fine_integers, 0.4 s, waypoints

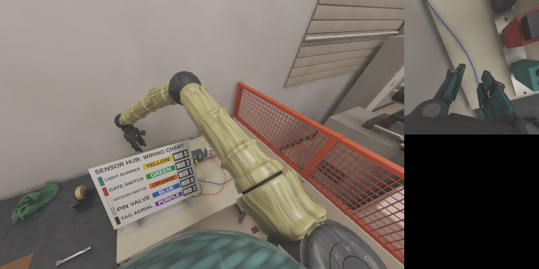R 891 77 1013, 5 -11 -99, -79 61 -11, 37. Base. Camera 127 -36 1676, 69 -32 -65, -42 -91 0
89109,7657,101342,13769,-28166,1937,3693,0,0,0

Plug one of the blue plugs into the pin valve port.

91483,17874,98300,20779,-24309,2527,3995,0,0,3
